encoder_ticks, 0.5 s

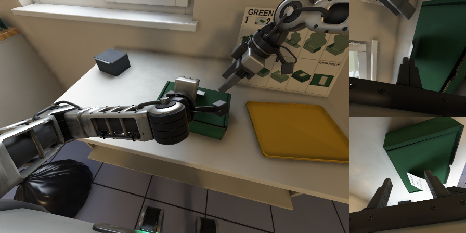R joints 107 34 -110 88 -61 59 -35, 511 -82 148, 8 42 -90, -98 18 0, 67. L joints 52 23 -75 130 -5 -97 -19, 444 19 145, 89 -13 -43, -42 7 -91, 0. Torso joints 360. Base. Camera 115 13 428, 63 11 -77, 17 -99 0
3262,2440,794,3050,1352,2716,1652,67,2639,2309,1194,3527,1995,943,1830,0,360,0,0,2048

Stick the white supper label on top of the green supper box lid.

3261,2436,795,3047,1351,2716,1653,74,2629,2310,1186,3521,1980,954,1839,0,360,0,0,2048
